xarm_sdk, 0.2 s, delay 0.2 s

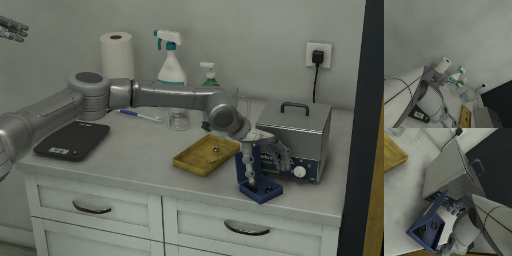R 662 -660 68, -19 -29 -94, 83 -55 0, 96, tips 10 -5 134, 25 107 135, 6 107 135, -11 108 131. L 629 30 412, 19 -91 -37, -91 -30 27, 104, tips 9 10 133, 25 -112 135, 7 -113 135, -11 -113 131. Camera -772 -967 979, 83 30 -47, 33 -95 -2
right.set_servo_cartesian([662.1, -659.5, 67.5, 179.9, 20.2, 56.5])
right.set_gripper_position(784)
right.move_thumb(9.6, -4.6, 133.6)
right.move_index(24.8, 107.5, 135.1)
right.move_middle(6.5, 107.1, 135.3)
right.move_ring(-11.3, 108.0, 131.3)
left.set_servo_cartesian([628.9, 29.9, 411.7, 143.7, -63.0, -38.5])
left.set_gripper_position(850)
left.move_thumb(8.8, 9.9, 133.1)
left.move_index(24.9, -112.5, 134.8)
left.move_middle(6.5, -112.5, 135.3)
left.move_ring(-11.4, -113.2, 131.3)

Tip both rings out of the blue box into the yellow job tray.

right.set_servo_cartesian([661.8, -650.1, 31.5, 179.9, 20.2, 56.6])
right.set_gripper_position(826)
right.move_thumb(9.6, -7.6, 133.6)
right.move_index(24.8, 108.9, 135.0)
right.move_middle(6.5, 110.1, 135.3)
right.move_ring(-11.3, 109.5, 131.3)
left.set_servo_cartesian([629.0, 30.0, 411.6, 143.8, -63.0, -38.6])
